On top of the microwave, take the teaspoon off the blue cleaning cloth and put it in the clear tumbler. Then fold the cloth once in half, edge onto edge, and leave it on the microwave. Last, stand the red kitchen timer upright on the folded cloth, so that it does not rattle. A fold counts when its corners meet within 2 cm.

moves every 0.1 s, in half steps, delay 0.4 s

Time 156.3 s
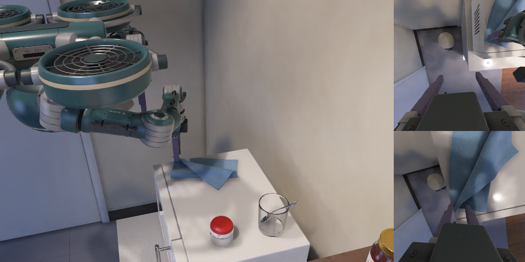C532 R480679497500600500490500400030e472617442 L449649526500600500525500403080e433602578

R575508430500540500500
R575508430500540500500e498490472
R577506431498538499500
R574506434498536499500
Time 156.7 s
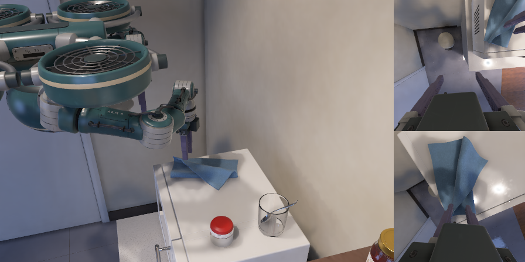C532 R490673487500600500465500406030e473613435 L449649526500600500525500403080e433602578

R564506440498532499500
R551506452501526498500
R536504469501518498500
R518502482499510497500
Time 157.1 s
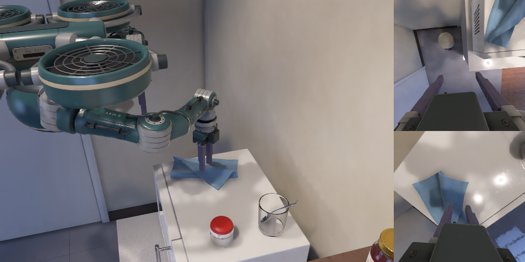C532 R505675474499600500442500418030e473612429 L449649526500600500525500403080e433602578

R507500495498504499500
hold
hold
hold
